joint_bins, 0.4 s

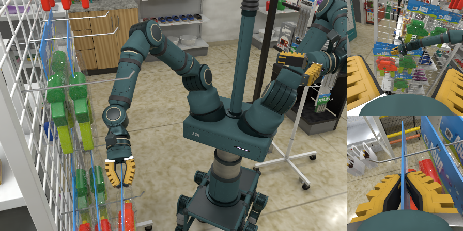R joints 2 37 4 90 57 19 85, 725 -104 1178, 64 53 -55, 63 -78 -2, 0. L joints 6 -31 -11 130 68 59 79, 359 220 1446, 67 -74 -7, -74 -67 5, 87. Torso joints 197. Camera 1163 294 1789, -73 -39 -56, -47 88 0

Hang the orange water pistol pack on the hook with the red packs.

135 132 135 128 132 124 116 0 128 128 128 128 128 128 128 254 128
